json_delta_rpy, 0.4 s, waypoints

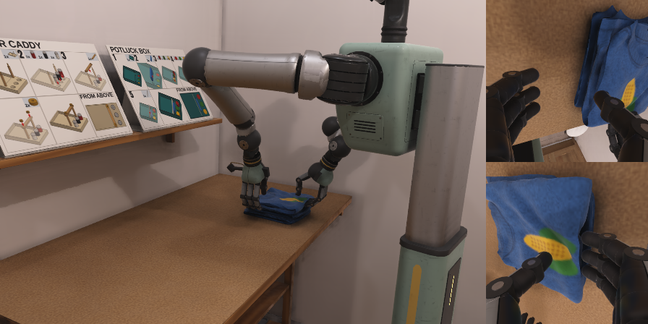R 386 -168 886, 50 5 -87, -84 -21 -50, 34, tips 0 -27 145, 23 25 147, 0 25 147, -23 25 147. L 462 14 904, 7 -37 -93, 19 -91 37, 64, tips 0 42 145, 23 -40 147, 0 -40 147, -23 -40 147. Base. Camera -416 1183 1363, 62 -76 -22, -77 -64 4

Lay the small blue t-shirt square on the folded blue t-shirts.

{"right": {"position": {"x": -0.5, "y": -1.1, "z": -0.7}, "rotation": {"roll": -0.3, "pitch": 0.6, "yaw": -0.4}, "grip": 0.47, "thumb": {"thumb_x": 0.0, "thumb_y": -12.3, "thumb_z": 0.0}, "index": {"index_x": 0.0, "index_y": 12.1, "index_z": 0.0}, "middle": {"middle_x": 0.0, "middle_y": 12.5, "middle_z": 0.0}, "ring": {"ring_x": 0.0, "ring_y": 12.6, "ring_z": 0.0}}, "left": {"position": {"x": 0.2, "y": -0.1, "z": 0.0}, "thumb": {"thumb_x": 0.0, "thumb_y": -0.3, "thumb_z": 0.1}, "index": {"index_x": 0.0, "index_y": 0.2, "index_z": 0.4}, "middle": {"middle_x": 0.0, "middle_y": -0.4, "middle_z": 0.0}, "ring": {"ring_x": 0.0, "ring_y": 0.5, "ring_z": 0.4}}, "base": {"forward": 0.1, "left": -0.2, "turn_left": 0.0}}
